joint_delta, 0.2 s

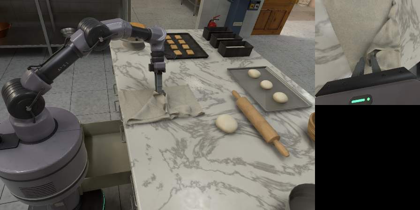R joints 65 52 57 -55 100 0, 167 -549 908, -44 0 -90, -90 0 44, 22. Torso joints 28. Camera -628 -283 1533, 72 -24 -65, -25 -97 9

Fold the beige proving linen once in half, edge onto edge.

R500499498498504497500
